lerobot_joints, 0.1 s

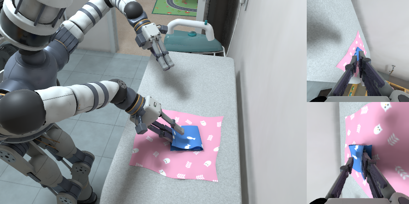R joints 157 24 52 115 -115 -53 5, 535 -86 920, 75 6 -66, -65 -8 -75, 24. L joints 153 65 71 123 -84 -41 -68, 469 131 1015, 62 -57 -54, 40 -36 84, 4. Torso joints 378. Camera 574 -641 1558, -14 72 -68, 98 19 0
{"right_j1.pos": 156.6, "right_j2.pos": 24.4, "right_j3.pos": 51.7, "right_j4.pos": 115.5, "right_j5.pos": -114.8, "right_j6.pos": -53.1, "right_j7.pos": 5.3, "right_grip.pos": 20, "left_j1.pos": 153.2, "left_j2.pos": 64.8, "left_j3.pos": 71.5, "left_j4.pos": 123.3, "left_j5.pos": -84.0, "left_j6.pos": -41.4, "left_j7.pos": -68.0, "left_grip.pos": 4, "t1.pos": 378.5}

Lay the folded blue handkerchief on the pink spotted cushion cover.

{"right_j1.pos": 156.5, "right_j2.pos": 25.2, "right_j3.pos": 52.5, "right_j4.pos": 115.4, "right_j5.pos": -112.5, "right_j6.pos": -53.2, "right_j7.pos": 2.7, "right_grip.pos": 20, "left_j1.pos": 153.2, "left_j2.pos": 64.7, "left_j3.pos": 71.5, "left_j4.pos": 123.3, "left_j5.pos": -84.0, "left_j6.pos": -41.4, "left_j7.pos": -67.9, "left_grip.pos": 6, "t1.pos": 378.6}
